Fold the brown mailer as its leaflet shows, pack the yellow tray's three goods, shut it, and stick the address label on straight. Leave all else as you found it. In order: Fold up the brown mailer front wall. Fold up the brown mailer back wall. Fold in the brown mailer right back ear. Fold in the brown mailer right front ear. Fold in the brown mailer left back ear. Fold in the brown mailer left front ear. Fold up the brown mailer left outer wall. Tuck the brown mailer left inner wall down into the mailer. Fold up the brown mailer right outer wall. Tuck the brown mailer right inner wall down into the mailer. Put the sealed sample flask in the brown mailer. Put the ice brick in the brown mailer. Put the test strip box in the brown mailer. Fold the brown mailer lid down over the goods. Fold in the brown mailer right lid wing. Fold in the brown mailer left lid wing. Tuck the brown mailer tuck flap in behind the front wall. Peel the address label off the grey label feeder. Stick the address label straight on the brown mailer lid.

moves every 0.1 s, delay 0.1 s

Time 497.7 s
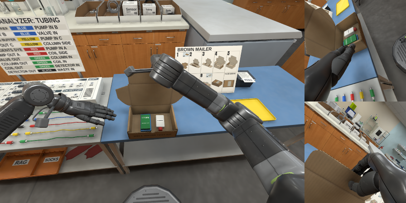C547 R503579366498589545495455589010t515534624i521557625m504560625r487557622l472560610e573585310 L433617324492600497406492468030t555396574i526356597m504347602r482355597l461379588e374582257 E497546

Rt500499500i500495500m500496500r500495500l501499500
Rt500499500i500495500m500496501
Rm500496500r500499499l501501499
Ri500499500m500495500
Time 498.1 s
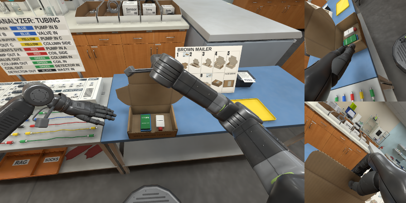C547 R503578366498589545494455589006t515533625i521553626m504556625r487552622l473558610e573585311 L433617324492600498406492468030t555396574i526356597m504347602r482355597l461379588e374582257 E497546

Rt500508498i499494498m500499499r501498499l500499500
Rt501516495i499490496m500498498r501499500l499500500 Ll500501501
Rt502523492i499487495m500498498r501498499l500499500 Ll499498497
Rt502524491m500497498l500499500
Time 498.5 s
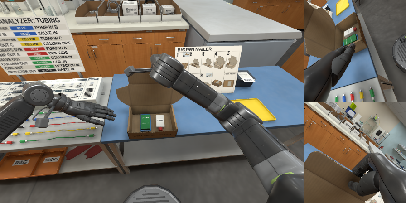C547 R503579366498590544495456589003t515533625i521550625m504552624r488551621l472558609e573585311 L433617324492600498406492468030t555396574i526356597m504347602r482355597l461380589e374582257 E497546

Ri499492496
hold
Rt503521492l500499500
R501499497503500501500
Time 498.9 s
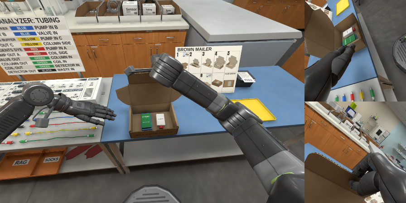C547 R503579366498590544495456590000t515535624i521548625m504550623r488551621l473557609e573585311 L433617324492600498406492468030t555396574i526356597m504347602r482355597l460379588e374582257 E497546

R502500494506500501500
R502500492509500501500
R502501490511499501500
R502502489512499501500
